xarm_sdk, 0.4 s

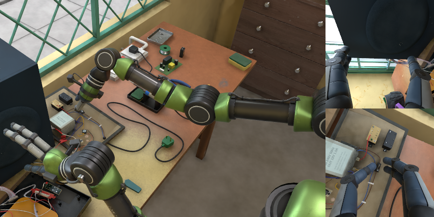R 853 -12 63, 52 0 -86, 36 -91 21, 15, tips 0 -17 145, 12 15 147, -12 15 147. L 712 321 232, 98 15 -9, -9 -1 -100, 126, tips 0 75 145, 12 -74 147, -12 -74 147. Camera 188 585 917, 33 -63 -70, -83 -55 10
right.set_servo_cartesian([852.8, -12.0, 63.2, 165.9, -28.0, 28.0])
right.set_gripper_position(100)
right.move_thumb(0.0, -16.6, 145.3)
right.move_index(11.5, 15.4, 146.6)
right.move_middle(-11.5, 15.4, 146.5)
left.set_servo_cartesian([711.5, 321.1, 231.9, -95.1, 0.1, -81.2])
left.set_gripper_position(850)
left.move_thumb(0.0, 75.2, 145.4)
left.move_index(11.5, -74.1, 146.5)
left.move_middle(-11.5, -74.1, 146.5)

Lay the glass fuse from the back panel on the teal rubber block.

right.set_servo_cartesian([853.0, -11.6, 57.2, 165.4, -28.3, 29.1])
right.set_gripper_position(104)
right.move_thumb(0.0, -16.8, 145.3)
right.move_index(11.5, 15.7, 146.7)
right.move_middle(-11.5, 15.7, 146.7)
left.set_servo_cartesian([711.6, 321.1, 231.9, -95.1, 0.1, -81.2])
